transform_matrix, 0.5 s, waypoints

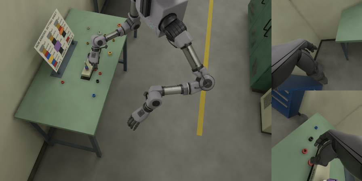R 390 -221 92, 0 0 -100, 68 73 0, 40, tips 14 19 124, 23 74 126, 5 74 125, -11 40 66, -27 37 59. L 408 432 305, 0 0 -100, -100 0 0, 96, tips 15 12 123, 26 -105 124, 5 -106 125, -16 -106 122, -40 -102 103. Base. Camera 750 895 1677, -28 -41 -87, -85 52 3
right matrix: -0.730 0.684 -0.003 0.390 0.684 0.730 0.002 -0.221 0.003 -0.001 -1.000 0.092; gripper: 0.040; thumb: 0.014 0.019 0.124; index: 0.023 0.074 0.126; middle: 0.005 0.074 0.125; ring: -0.011 0.040 0.066; little: -0.027 0.037 0.059
left matrix: 0.001 -1.000 0.000 0.408 -1.000 -0.001 0.002 0.432 -0.002 0.000 -1.000 0.305; gripper: 0.096; thumb: 0.015 0.012 0.123; index: 0.026 -0.105 0.124; middle: 0.005 -0.106 0.125; ring: -0.016 -0.106 0.122; little: -0.040 -0.102 0.103
base: 0.000 0.000 0.000

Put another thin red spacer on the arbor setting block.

right matrix: -0.775 0.632 -0.002 0.387 0.632 0.775 0.001 -0.193 0.002 0.000 -1.000 0.053; thumb: 0.015 0.020 0.124; index: 0.023 0.073 0.125; ring: -0.012 0.040 0.065
left matrix: 0.001 -1.000 0.001 0.408 -1.000 -0.001 0.000 0.432 0.000 -0.001 -1.000 0.305
